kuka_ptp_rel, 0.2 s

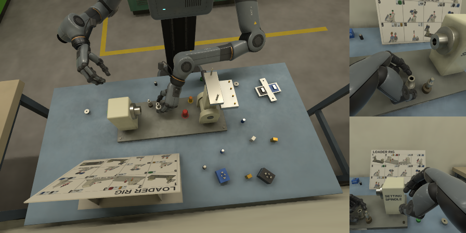R joints -36 31 41 129 -95 55 -172, 399 -351 193, 40 54 -74, 91 -33 26, 29, tips 17 24 124, 26 69 125, 6 70 125, -13 40 66. L joints 36 26 -69 110 10 -61 106, 480 -147 42, -6 -62 -79, -99 -5 11, 21, tips 17 -20 123, 26 -72 125, 6 -44 75, -13 -40 66. Torso joints 573. Base. Camera 852 -72 752, -40 -1 -92, 9 99 -5

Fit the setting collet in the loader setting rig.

R: GRIP(29.0)
L: GRIP(19.5)
L: SET_thumb({thumb_x -0.2, thumb_y -2.7, thumb_z 0.0})
L: SET_index({index_x -0.2, index_y 2.5, index_z 0.0})
